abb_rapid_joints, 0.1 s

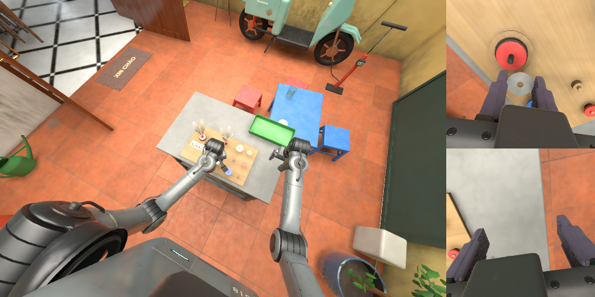R joints 21 -4 -11 74 3 -96 8, 548 -150 99, 0 0 -100, 0 -100 0, 94. L joints -2 3 -19 98 22 -96 42, 407 162 62, 0 0 -100, 71 -71 0, 35. Torso joints 501. Camera 210 25 868, 32 16 -93, 45 -90 0
T_ROB_R: MoveAbsJ [21.4,-3.9,-10.7,74.4,3.3,-96.1,8.1], vmax, fine, tool0;
T_ROB_R: g_MoveTo 94.0;
T_ROB_L: MoveAbsJ [-1.5,2.8,-19.1,98.3,21.8,-96.4,42.5], vmax, fine, tool0;
T_ROB_L: g_MoveTo 35.1;
Set_torso [501.2];

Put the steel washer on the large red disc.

T_ROB_L: MoveAbsJ [-1.9,2.9,-16.6,98.4,21.3,-96.2,40.5], vmax, fine, tool0;
T_ROB_L: g_MoveTo 30.3;
